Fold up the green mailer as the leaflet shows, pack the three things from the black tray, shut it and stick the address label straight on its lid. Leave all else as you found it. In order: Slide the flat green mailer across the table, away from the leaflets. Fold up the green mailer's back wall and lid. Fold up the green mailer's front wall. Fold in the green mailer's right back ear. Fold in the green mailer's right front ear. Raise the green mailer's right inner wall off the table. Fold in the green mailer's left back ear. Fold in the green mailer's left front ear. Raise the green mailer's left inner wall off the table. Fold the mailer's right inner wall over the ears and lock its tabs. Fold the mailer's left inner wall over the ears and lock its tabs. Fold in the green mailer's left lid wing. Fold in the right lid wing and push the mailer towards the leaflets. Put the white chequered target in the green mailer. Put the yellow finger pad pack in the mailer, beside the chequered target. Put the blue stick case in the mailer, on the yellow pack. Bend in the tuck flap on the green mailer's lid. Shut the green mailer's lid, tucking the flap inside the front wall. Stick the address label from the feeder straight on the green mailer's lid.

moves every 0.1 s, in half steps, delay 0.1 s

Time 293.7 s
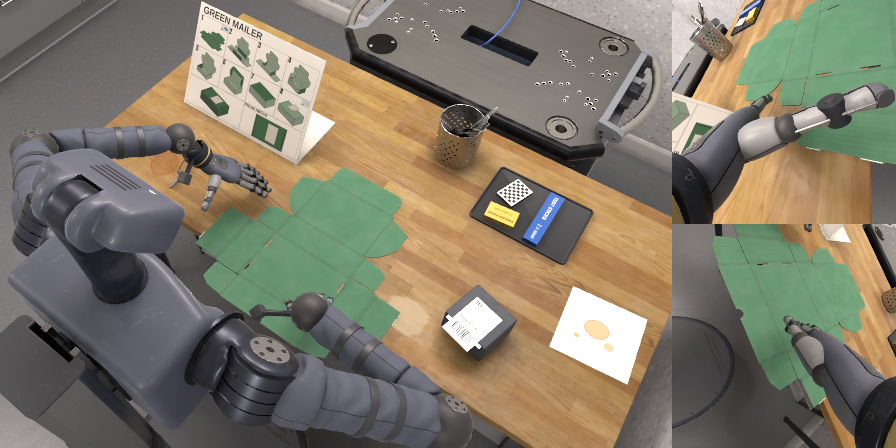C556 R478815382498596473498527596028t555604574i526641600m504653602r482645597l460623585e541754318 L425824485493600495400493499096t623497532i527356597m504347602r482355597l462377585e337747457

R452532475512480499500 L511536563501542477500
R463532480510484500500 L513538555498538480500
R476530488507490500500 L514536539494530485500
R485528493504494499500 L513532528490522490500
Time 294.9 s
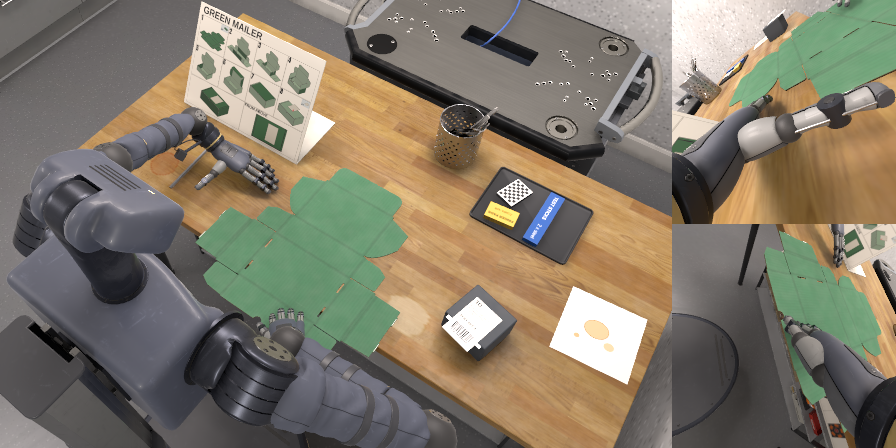C556 R466826376503598483482517597029t555604574i526641600m504653602r482645597l460623585e535763315 L431837502512598485410517540096t623497532i527356597m504347602r482355597l462377585e372761460

R492520499
R487530499500502500500
R486532498
R489528498500502500500 L511502492499500498500
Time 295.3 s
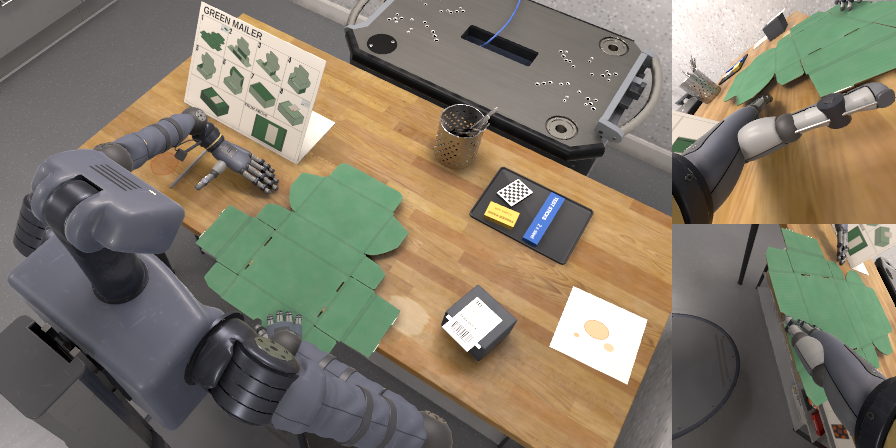C556 R464831376503599483483517597030t555604574i526644597m503654601r482645597l460623585e534765315 L431837502512598485410517540096t623497532i527356597m504347602r482355597l462377585e372761460

R493516500m501499501 L537506473498502494500
L557506459497502492500
Rm501499501 L562506456498502494500e505512494
Rm501499502 L558504458496502495500e509508496
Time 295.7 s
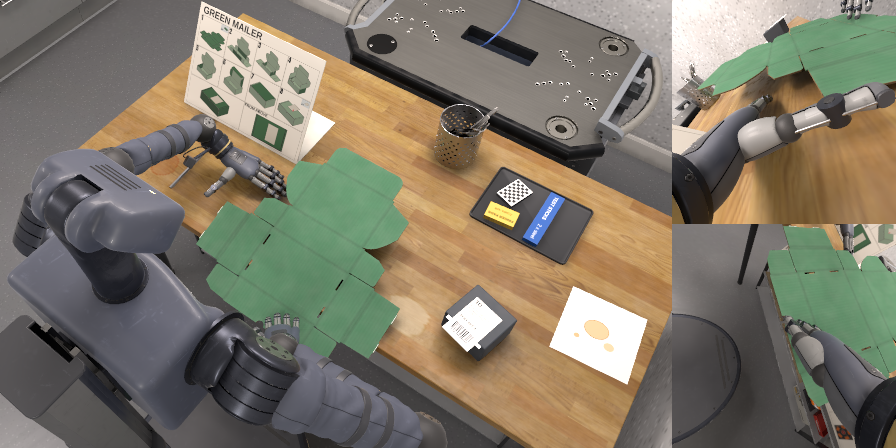C556 R463833376503599483483517597030t555604574i526644597m504654601r482645597l460623585e532767315 L440838496516597484411521540096t623497532i527356597m504347602r482355597l462377585e373763458

Rm501499502 L556502462e513510493
L542502470498500497500e510510493
Rm501500501 L521500485
Rm501499501 L505500496
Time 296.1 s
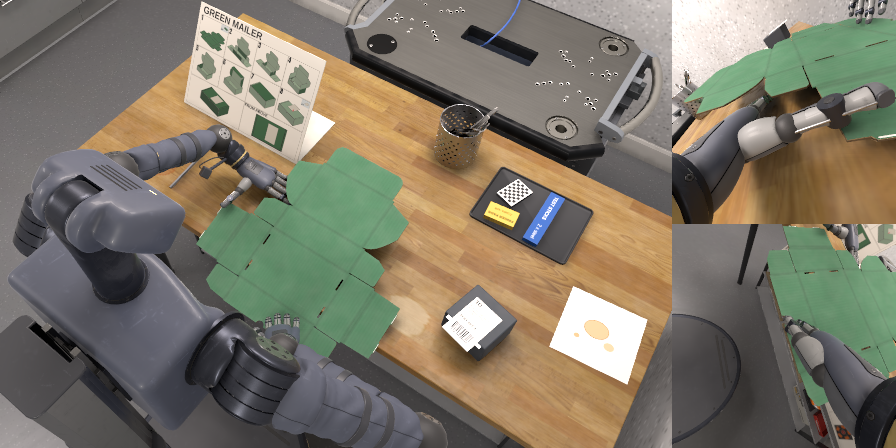C556 R463833376503599483483517597030t555604574i526644597m504654602r482645597l460623585e532767315 L450838488518597482412524541096t623497532i527356597m504347602r482355597l462377585e375765457

Rm501498502
Rm501495505
Rm500501498
R502492503500500500500m499504495
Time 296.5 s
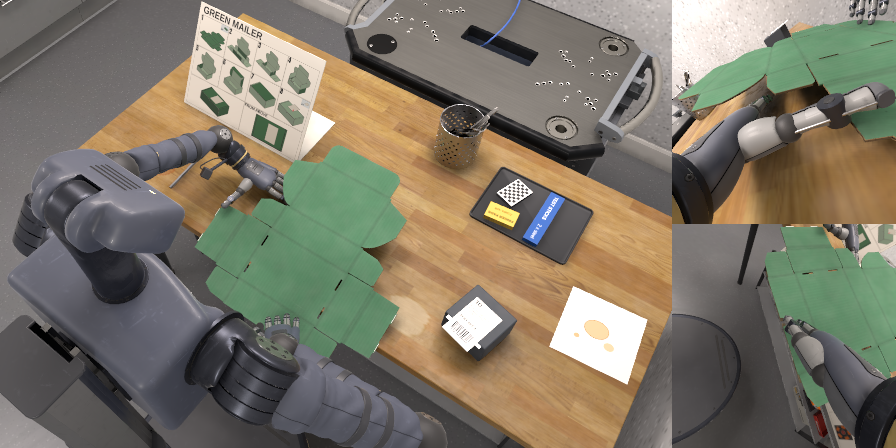C556 R463833376503599483483517597027t555604574i526644597m506648609r482645597l460623585e532767315 L450838488518597482412524541096t623497532i527356597m504347602r482355597l462377585e375765457

R507474513504500499500m499506492e510488507
R512470531511500502500m499505492
R516482550518500504500m499504494
R521500564522500504500m499500500
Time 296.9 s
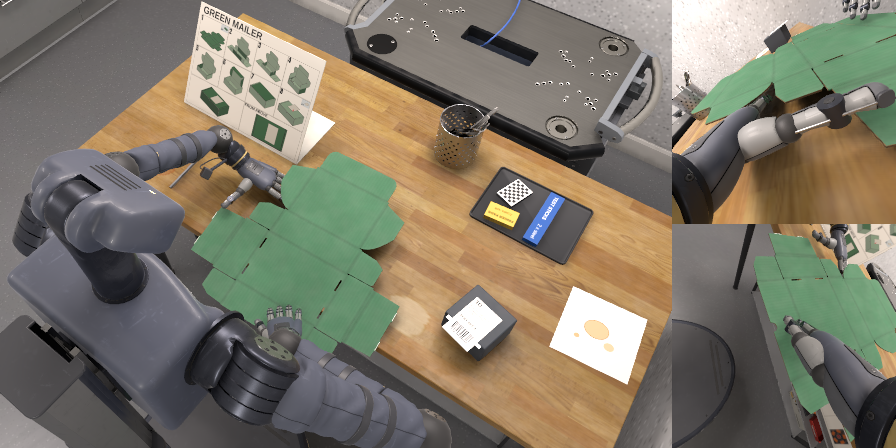C556 R465829381502599489483511598029t555604574i526644597m505651605r482645597l460623585e533765316 L450839488518597482412524541096t622497532i527356597m504347602r482355597l462377585e375765457

R523514570525500504500m500499500
R524526567526500506500
R521538556522500504500m500500499
R516546540517500503500m500505493e488516504 Lm500500499
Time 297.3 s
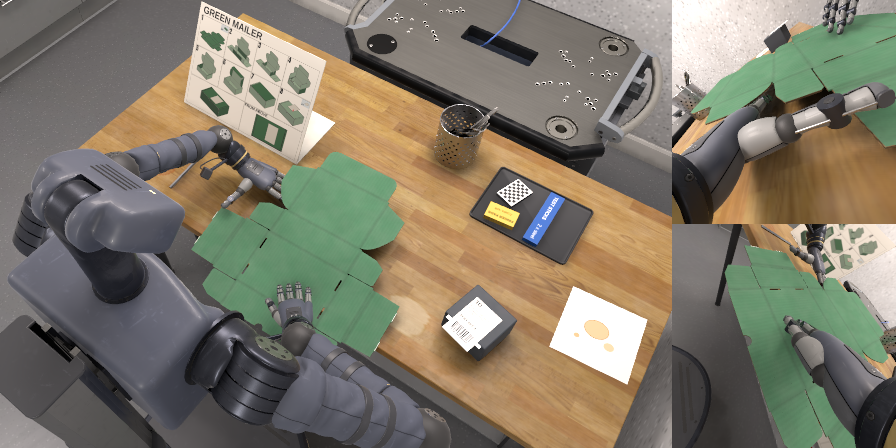C556 R470833397498600507483492598027t555604574i526644597m505648608r482645597l460623585e533766316 L450839488518597482412524541096t622497532i527356597m504347602r482355597l462377585e375765457

R511556519508502501500m498505494
R509552506500502500500m497502497 Lm500500499
R504536499i500498502m496498501 Li501500499m500499500
Ri500498502m496496504 Li501499498m501502503
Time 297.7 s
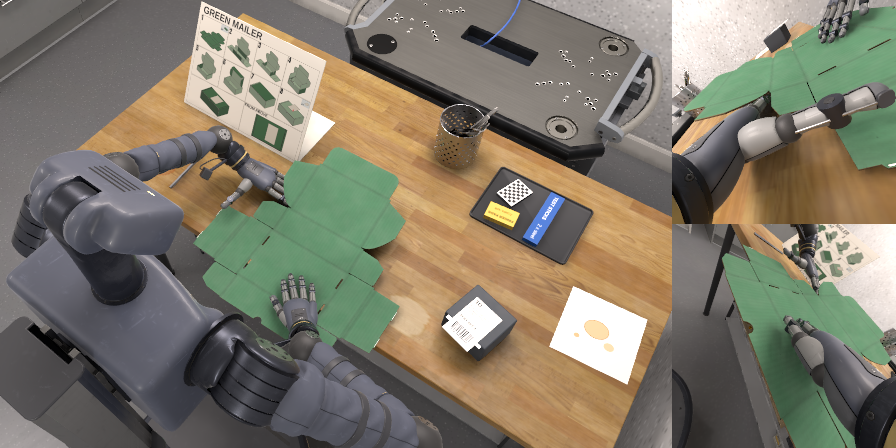C556 R471839401497598519482481596033t555604574i526646595m507658596r482648593l460623585e530769314 L450839488518597482412524540096t622497532i526357597m504347602r482355597l462377585e375765457

Rm496495505 Li502498497m501502503
Ri501497503m496495505r501497504 Li503496494m500500501
Rm496494505r501496505 L499500496503496498500i503495494m500498498
Rm495494505 L496504481508480494500i502497496
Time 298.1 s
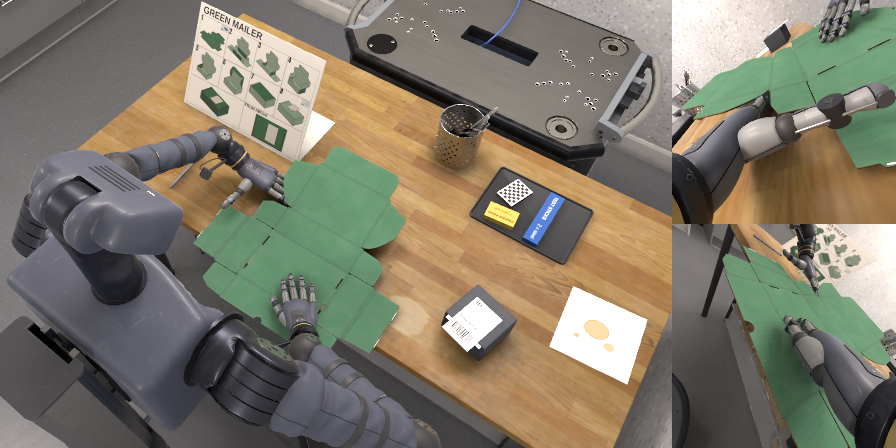C556 R471839401497598521482479596033t555604574i526645594m506658596r482648593l460623585e529770313 L450839488518597482412524540096t622497532i527357596m505347603r482355597l462377585e375765457

Rr501495506 L491508464512468489500i501500501
Rm495492508r501495507 L487500462508476487500i500503504
Rr502494507 L488494467503498490500i503504505m500500499
Ri501496505m495493509r502493508 L495482476503518498500i507503503m501497495
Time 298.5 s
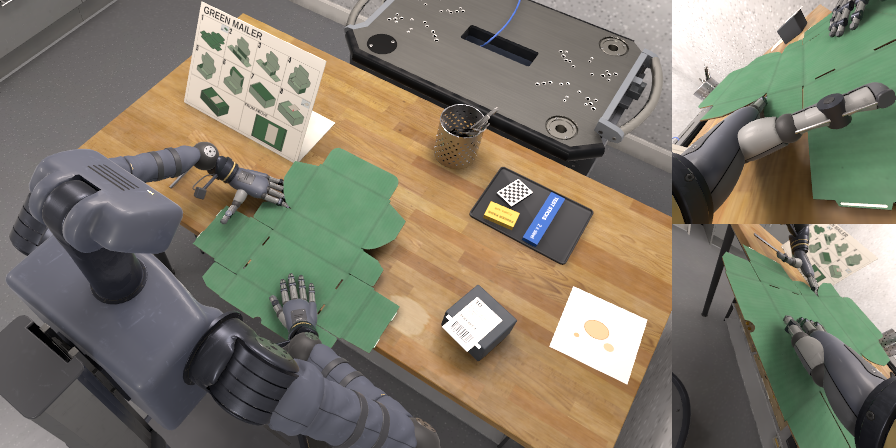C556 R471840401497598520482480596033t555604574i527646594m505657595r482648593l460623585e529770313 L448839483527596492407528525096t622497532i522358598m504347603r482355597l462377585e359767453

Rm495493509r502492509 L498464484506530508500i510501501
Ri500496505m495492510 L498454487508532514500i510498498m502495492
Ri500495506r501493509 L495456486511530515500i510496496m502496495
Ri500494506m495492510r501492509 L493462483509528513500i511494492m501500501e499466523
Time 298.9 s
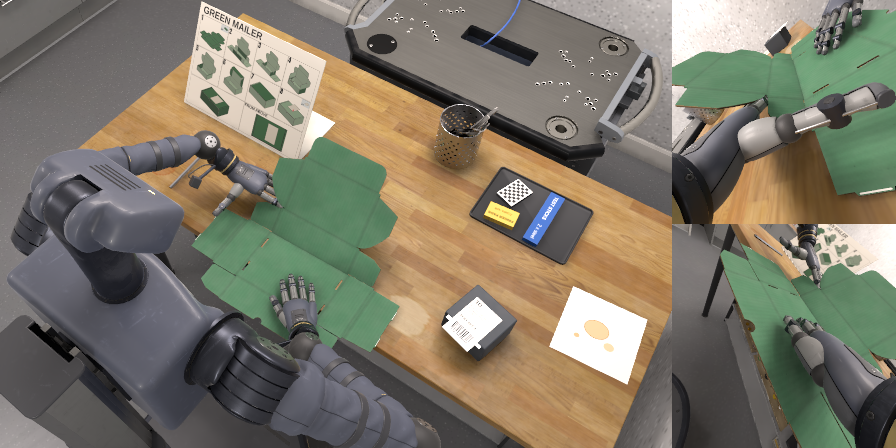C556 R471840402497598520482479596032t555604574i528645595m505656597r483647595l460623585e529770313 L446831482520598490411522540096t622497532i525359600m505344597r482355597l462377585e357763455

Ri500494506m495491510 L492468479508524511500i511495492m500504505
Ri499495506m495491510r501492509 L491474477507518510500i509497495m499504505
Ri499494506m495490510r501493507 L488480477506516508500i504497495
Ri499494507m495491510 L486478473509514516500i499496495m499500501
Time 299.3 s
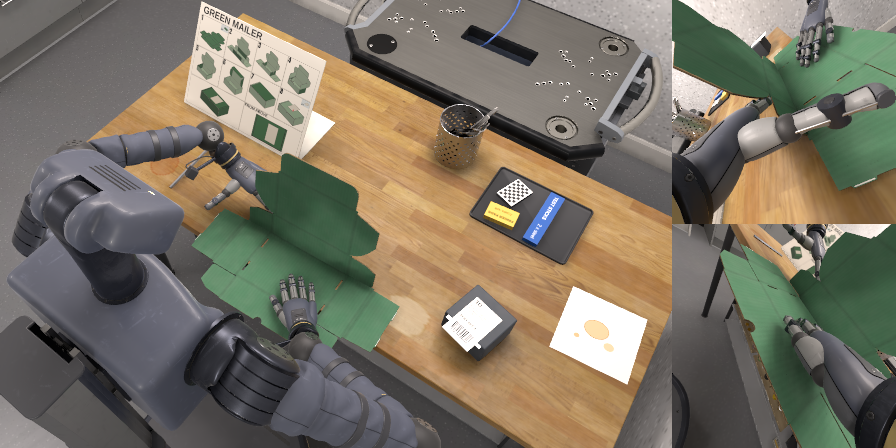C556 R471839402497598521482479596031t555604574i527644596m504655599r483646597l460623585e530770313 L444825478511599493417513554096t622497532i532357597m505347601r482355597l462377585e356757459

Ri499495506r501493507 L484472467517508527500i495496495
Ri499495506m496491510 L487468465525504534500i494496494
Rr501493507 L495470462527504537500i496496494
L503474463524502537500i502497495
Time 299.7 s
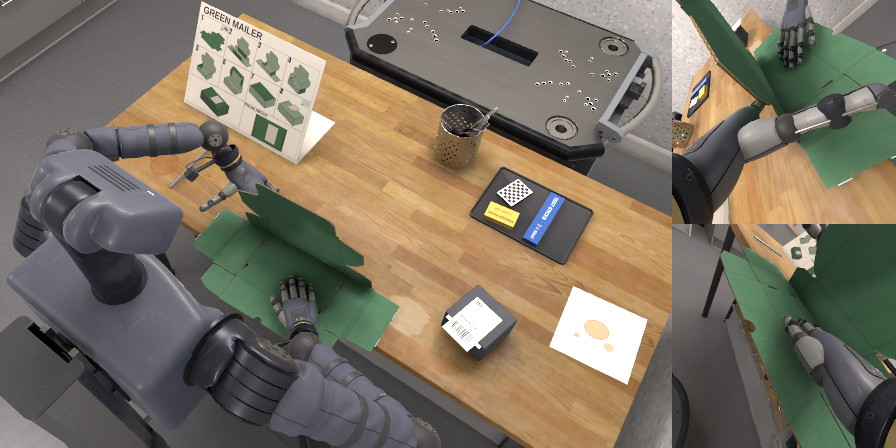C556 R471839402497598521482479596031t555604574i527644597m504655599r482645597l460623585e530770313 L440818472490599507419488557096t622497532i521354594m505346602r482355597l462377585e353751462

Rm496491510 L511482465521502532500i510500500
L532492452516502523500i510504504
Rm496490511 L561502431509502513500i509507508e575512508
Rm496489512 L556512435503502508500i509507508e564514503
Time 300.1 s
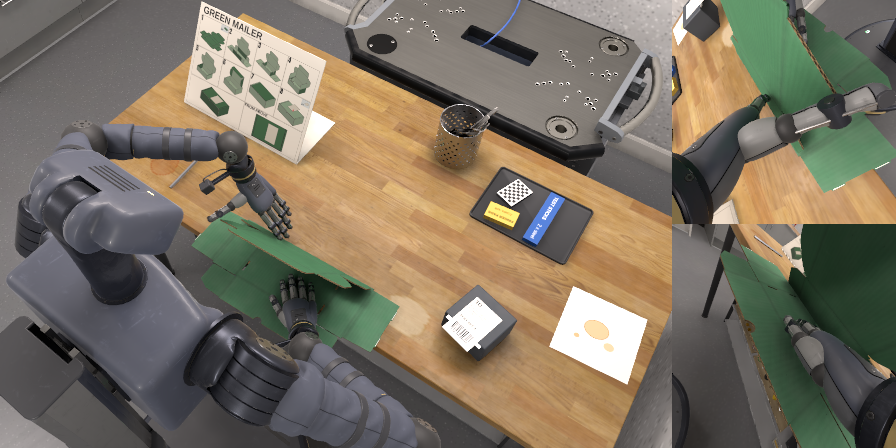C556 R471839402497598521482479596031t555604574i527644597m504655600r482645598l460623585e530770313 L444815462472594521423465553096t622498532i525356595m504346602r482355597l462377585e361748465

L521522460i509504505
Rr501494507 L489528481i509504505
Rm496490511 L475534486i510500500
L481534487i510498497
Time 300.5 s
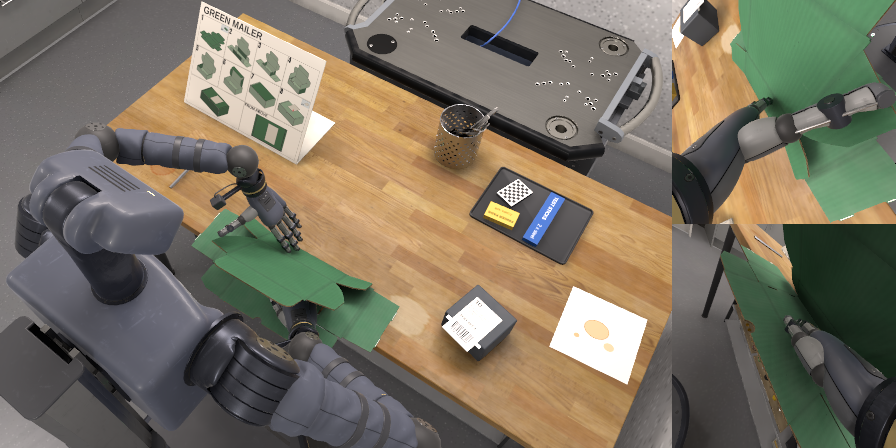C556 R471839402497598521481479596031t555604574i527643597m504655600r482645598l460623585e530770313 L448817456472594520422465552096t622498532i523358599m504346602r482355597l462377585e368750465

Rr501494506 L489526488i510497495
Rm497489511r501495505 Li510497495
Li510497495
Li511497495
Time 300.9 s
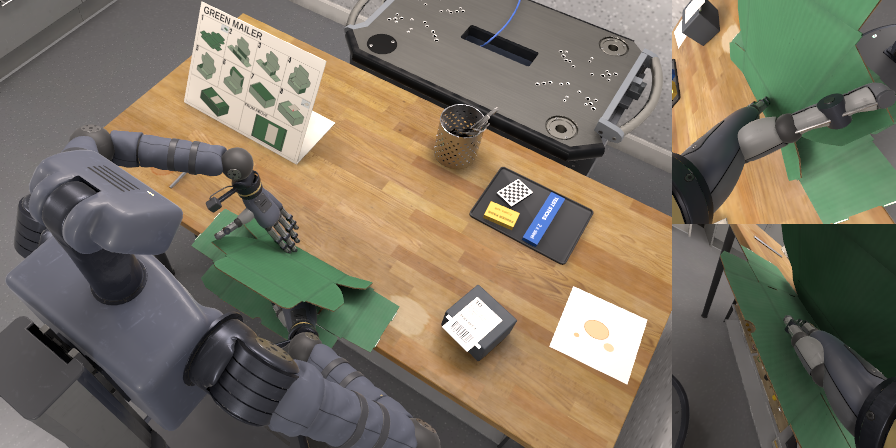C556 R471839402497598521482479596031t555604574i527643597m504655600r482645598l460623585e530770313 L447818455473594519421467552096t622498532i520355595m504346602r482355597l462377585e365751464

Rm497488511 Li511497495
Ri500495505m498488512r502495505 L497518490i511497495
Rm498487512 L500508497
R507524493m498487513 L506492508i511497495m500502501
Ri499496504 L502484523503508508500
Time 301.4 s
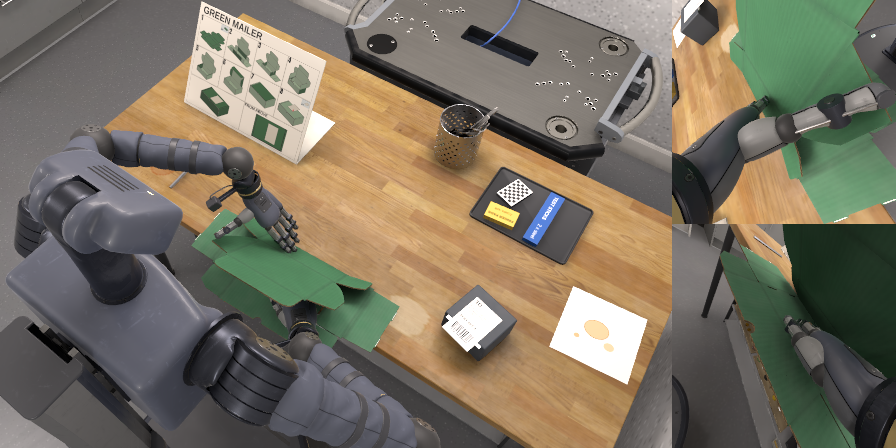C556 R471839402497598521482479596030t555604574i527643597m504654600r482644598l460623585e530770313 L447818456472594519422466552096t622498532i521354593m504346602r482355597l462377585e365751464

Rm497487513 L487486537501506502500i511497495m501500500
Rm497486514 L472494547496504495500i511497495m500499499
L466506552489504488500i508497495
Rm497485514r500495505 L471516548484502482500i502498497
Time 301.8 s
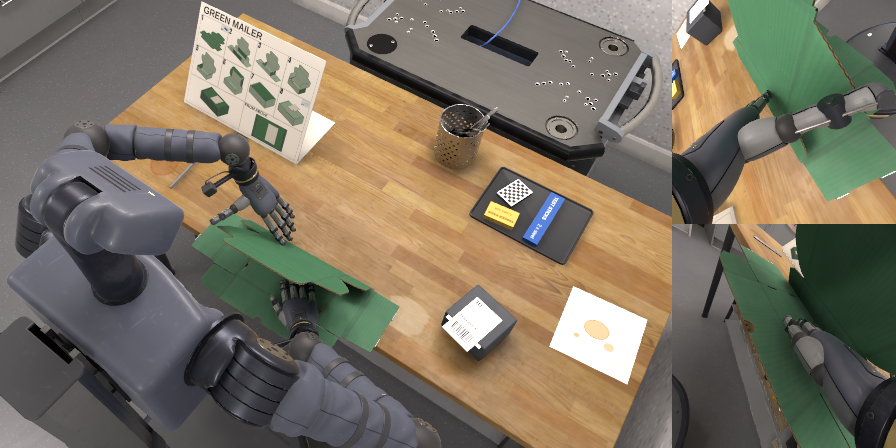C556 R471839402497598521482479596030t555604574i527643597m505655600r483644598l460623585e530770313 L443815464475595518422469555096t622498532i533350588m505347602r482355597l462377585e363749465

Rm497485514 L483522545481500474500i494502504
L490526544479500471500i489504507
Rm497485514 L495528548480500472500i489508511
Rm497485515 L493526552484498475500i490509510
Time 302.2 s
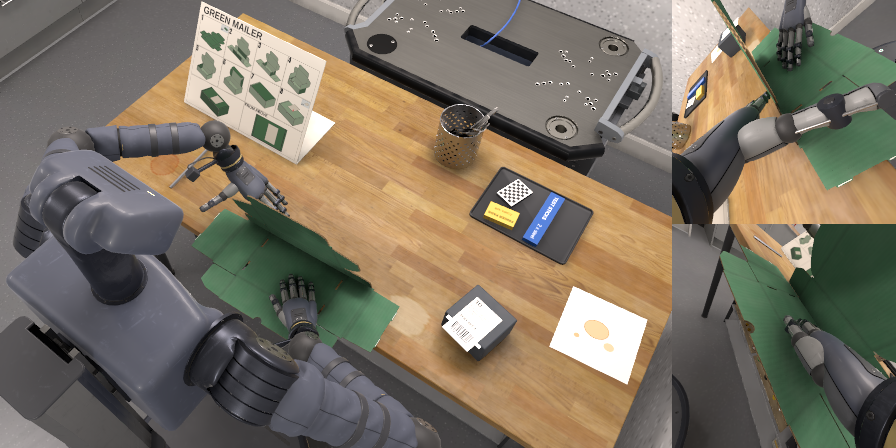C556 R471839402497598521482479596030t555604574i527643597m504654601r482644598l460623585e530770313 L440820473495600503419494558096t622498532i525352591m504347602r482355597l462377585e354751462

L485524558489494481500i497506507
Ri498496505m497484515 L468518562492492489500i504503503
Rr501496505 L452512567496492495500i507499499
Ri498496504 L436506568500490500500i506498497e481486501
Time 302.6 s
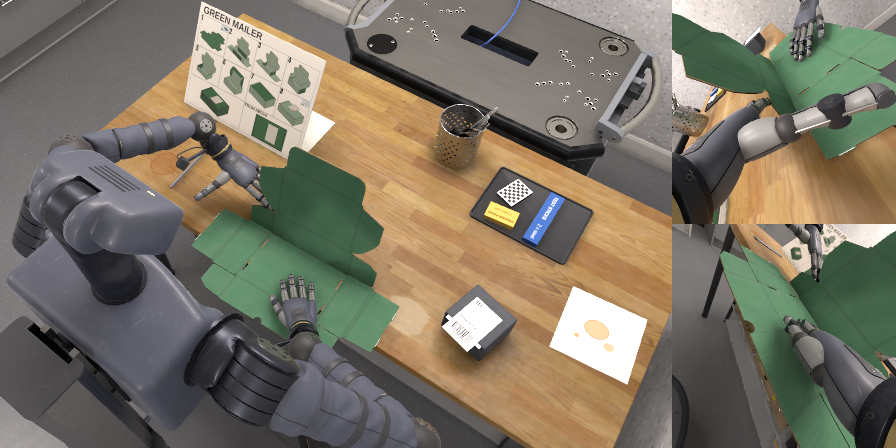C556 R471839402497598521482479596030t555604574i527643598m504654601r482644598l460623585e530770313 L435824485507600495416509554096t622498532i523360600m504347602r482355597l462377585e354755460

L424500565502488503500i503497497e471478501
Ri499497503m498484515r501497504 L422488532506490508500
L431474476509492516500
Rm498483515r501497503 L446462435511494522500
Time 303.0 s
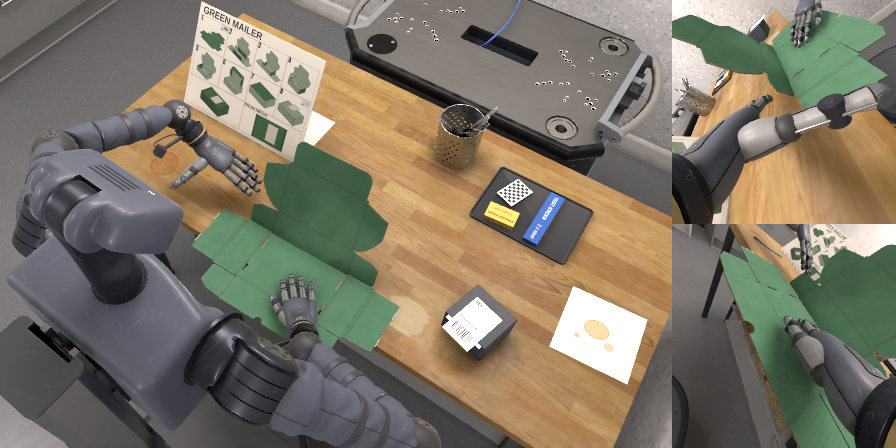C556 R471839402497598521482479596030t555604574i527643597m504654601r482644599l460623585e530770313 L419822494504600498412504547096t622498532i527356597m504347602r482355597l462377585e347751459

L458460422509494523500
L481466422509494523500
Ri499498503 L505474425509496523500
Rm498484515r501498501 L533478427509496523500
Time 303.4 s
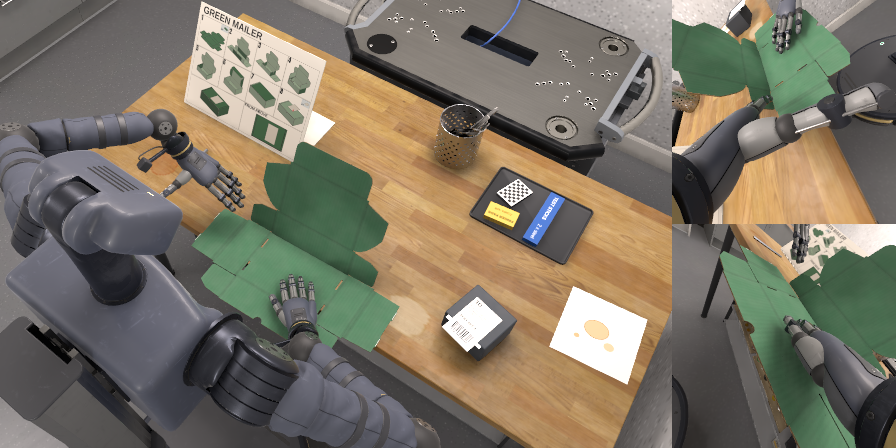C556 R471839402497598521482479596029t555604574i527642598m504653602r483643600l460623585e530770313 L411814478487599507411485543096t622498532i527357597m504347602r482355597l462377585e331740455

Ri499498502 L559484428510496525500
Ri499498502r500499501 L576490428509496523500
Rr500499500 L586496431508496521500e591536533
Ri499498502r500499500 L585506434507498520500
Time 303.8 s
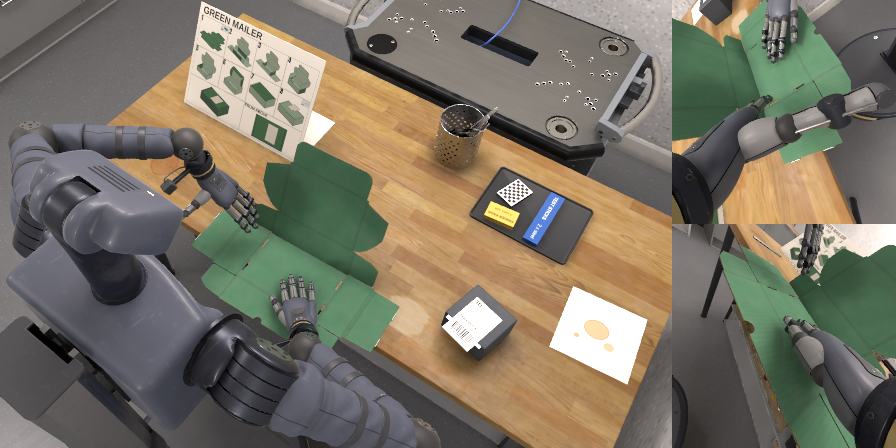C556 R471839402497598521482479596030t555604574i527643598m504654601r483644599l460623585e530770313 L423811462470594514414467539096t622498532i527357597m504347602r482355597l462377585e339743459

Rr500499499 L583516440507498517500
Ri499498501m497483516r500500498 L573526450507498513500
Ri499498502r500500498 L561534461504500509500
Ri499498502r500498499 L540544474
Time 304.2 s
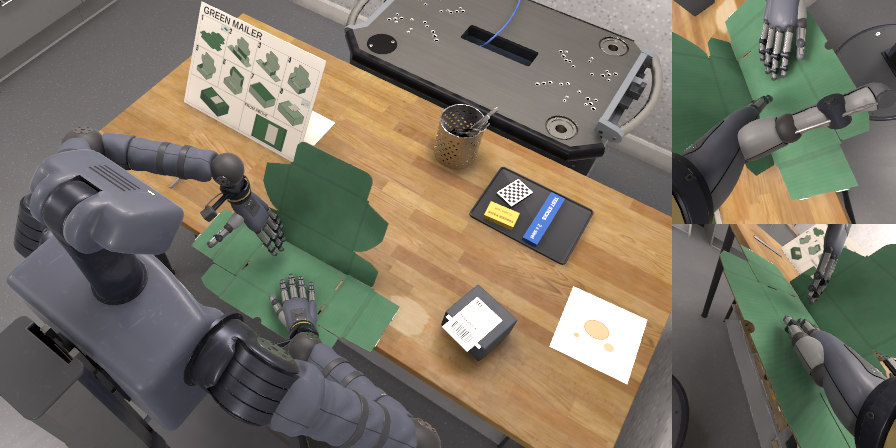C556 R471839402497598521482479596030t555604574i527643596m504655600r483645597l460623585e529770313 L439814449459589518418455535096t622498532i527357597m504347602r482355597l462377585e361752463

Ri499497504 L518552487501500502500
R505508494i499497504r500499500 L505542496
R506484495m498481518 L500524500m500501502
R492472479484508499500r500501502 L497520500499502506500m499504506
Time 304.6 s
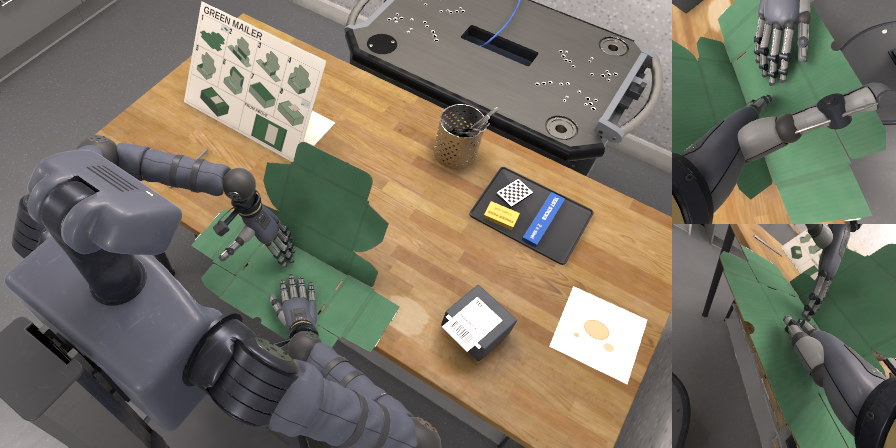C556 R471838401497598519482481596029t555604574i526642598m503653603r483643596l460623585e530769314 L443821447460590519417456535096t622498532i527357597m505345599r482355597l462377585e367757462

R465476449488514501500i501501499m499483514r500500502 Lm498504506
R445482424493520500500i501502497r500499503e471526464 Lm497505506
R438486417494522499500m502493505r500500501 Lm496506506
R435492421496522501500m502497501r500501500 Lm496504504
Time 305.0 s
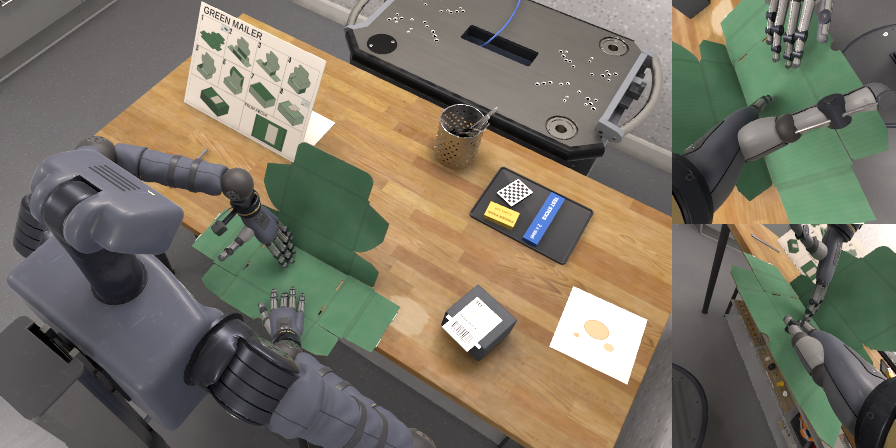C556 R463832390499599515493484599021t555604574i527642598m502636618r483644598l460623585e528771309 L444822447462591518417458536096t622498532i527357597m504346602r482355597l462377585e366757461

R437500422497522500500m502503497r500501499
R437508422497522500500m501512490e438536456 Lm498504504
R438514424498522501500m501513490e438530458 Lm499504504
R448528441500518500500m501510491e442526468 Lm500504504
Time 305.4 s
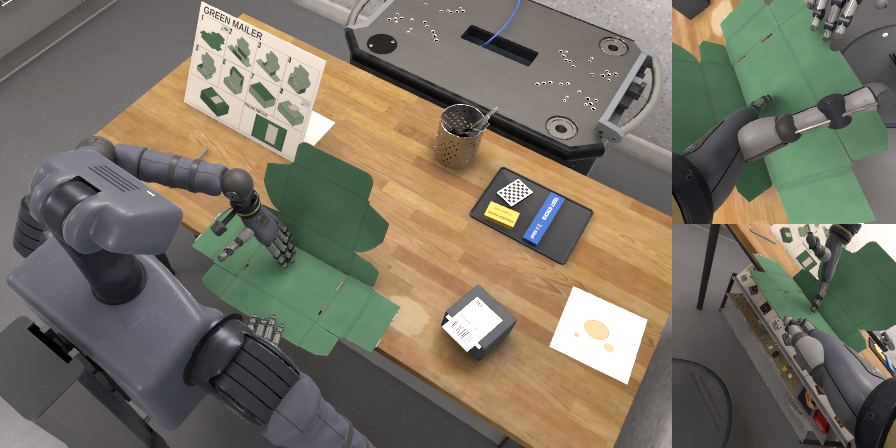C556 R449832373501599514510486599024t555604574i527643597m504643612r482645597l460623585e516779299 L444822446462591518417458536096t622498532i527357597m503347602r482355597l462377585e366757461

R469550471499512498500m500508492 Lm501504504
R488556494497508500500 Lm502504505
R498548504498506501500
R507532517500504500500m500501499 Lm502504506
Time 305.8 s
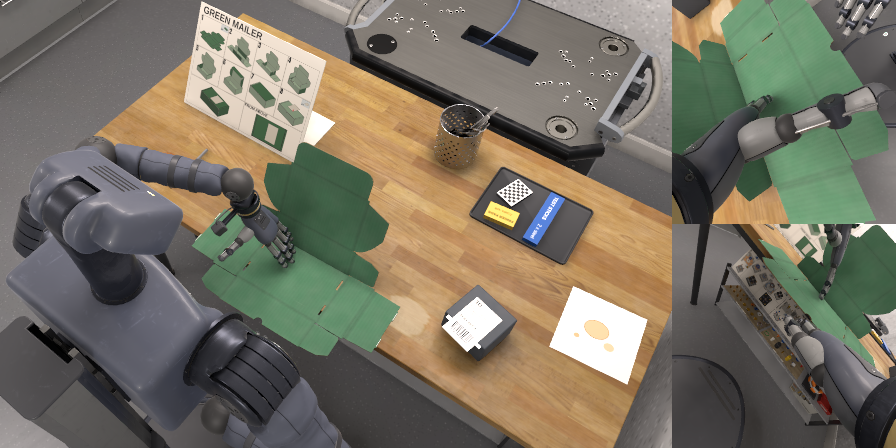C556 R443842367503599513519486597029t555604574i527643597m504653603r482645597l460623585e506783294 L444822447462591518417458536096t622498532i527357597m505346601r482355597l462377585e366757461

R518514529500502500500 L496514501m501505507
R526500536
R528490539e520498525 Lm500501500
R521488532 Lm499496495
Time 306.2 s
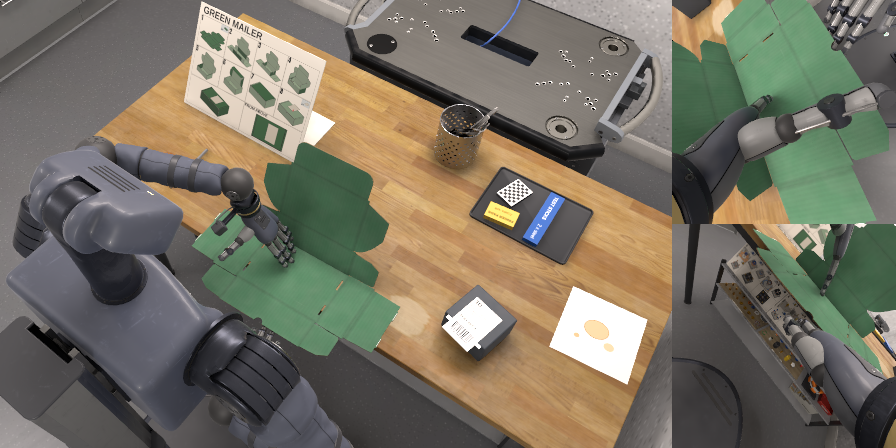C556 R446845373503599514520486597030t555604574i527643597m504653602r482645597l460623585e506784297 L444822447462591518417458536096t622498532i527357597m506347603r482355597l462377585e366757461

R512492516 Lm498496495
Lm497496495
Lm498496494
Rr500502498 Lm500497495
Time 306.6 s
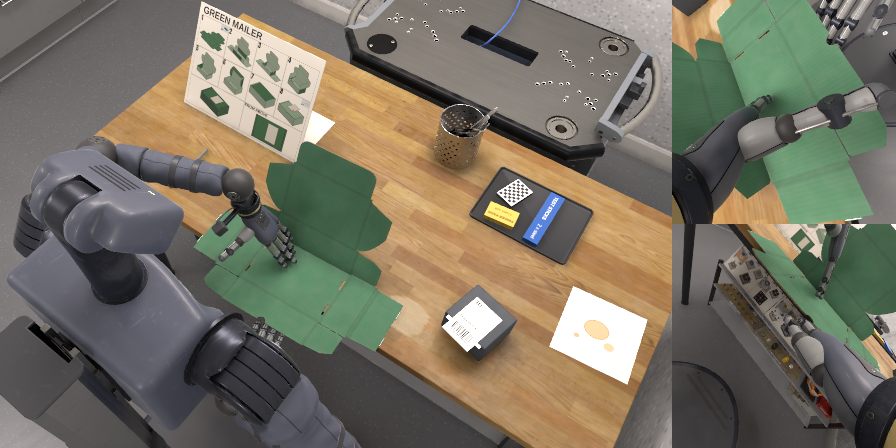C556 R448843376503599513520486597030t555604574i527643597m504653602r482644599l460623585e508784300 L443822447461590518417457536096t622498532i527357597m503341595r482355597l462377585e366757461

L497512500m502498497
Rr500502498 L497516500m504502503
L497518500m505505507r500500501
Lm506509513r499502503
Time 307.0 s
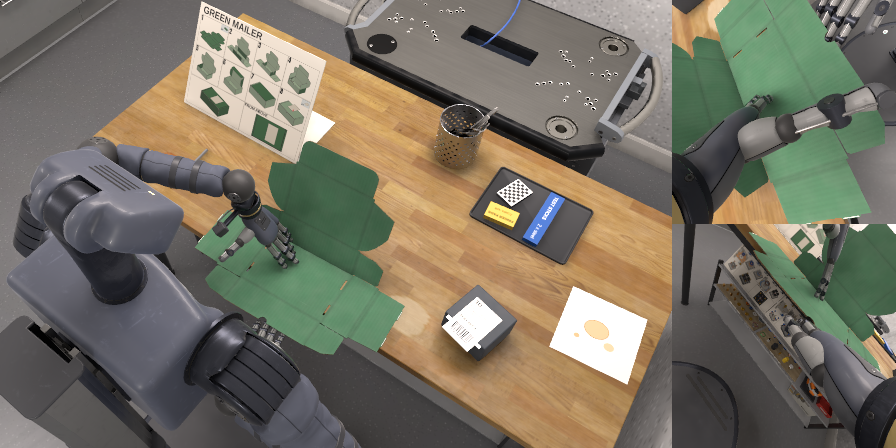C556 R448843376503599513520486597030t555604574i527643597m504653602r482645598l460623585e508784300 L443823447461590518417457536096t622498532i527356597m503338590r483355597l462377585e366757461

Rr500502498 Li499501500m507509512
Li498500499m507509512
Rr500500499 Li499500499m506510512r498500500
R504490499500498500500r500499501 L493516497i500499500m505510512r498499498
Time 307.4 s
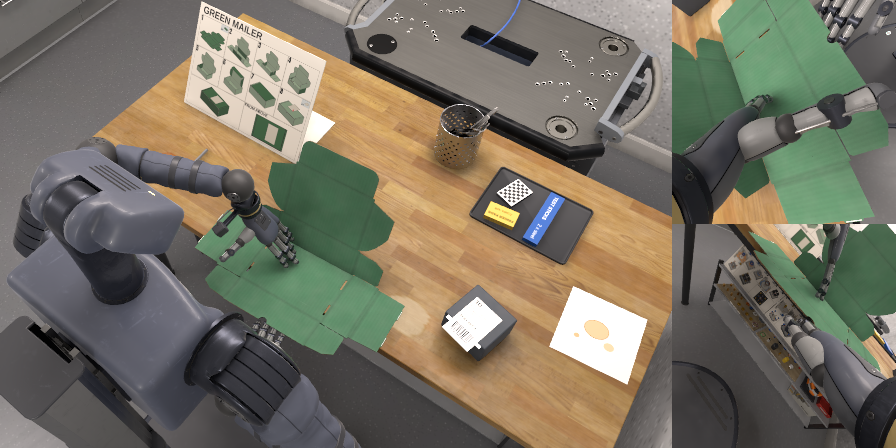C556 R448843376503599513520486597030t555604574i527643597m504653602r483646596l460623585e508784300 L444823447462591518416458535096t622498532i526357596m506340593r483356599l462377585e366758461

R509472496500496500500r500500499 Lm503510512r498498496
R513460498500494500500 Lm502510512r499497495
R509454506r498503496 Lm501510512r501499499
R503456515r498503496 Lm499509511
